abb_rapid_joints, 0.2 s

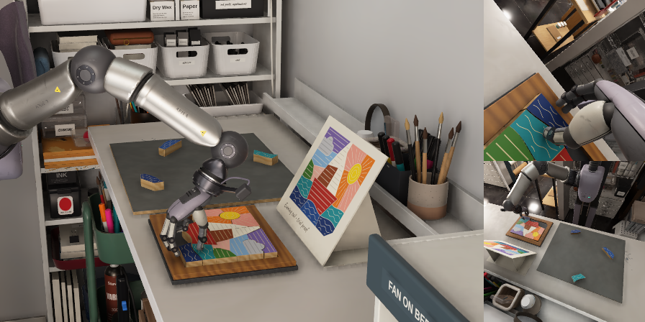R joints 131 26 -18 70 -19 -86 154, 415 -432 42, 6 1 -100, -100 -4 -6, 32, tips 12 17 105, 20 62 106, 5 62 105, -8 34 55. Torso joints 770. Base. Camera 139 -1770 675, 26 91 -32, 96 -27 0
MoveAbsJ [131.4,25.8,-17.8,70.1,-19.4,-86.4,153.8], vmax, fine, tool0;
g_MoveTo 32.3;
Set_thumb [12.4,16.8,104.8];
Set_index [19.8,61.7,105.5];
Set_middle [5.0,61.8,105.1];
Set_ring [-8.2,33.8,55.1];
Set_torso [770.1];
Set_base [0.0,0.0,0.0];

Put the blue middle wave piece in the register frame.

MoveAbsJ [133.6,24.9,-18.4,70.1,-19.5,-88.5,153.0], vmax, fine, tool0;
g_MoveTo 37.7;
Set_thumb [12.5,13.9,104.8];
Set_index [19.8,64.6,105.5];
Set_middle [5.0,64.6,105.1];
Set_ring [-8.1,33.5,54.5];
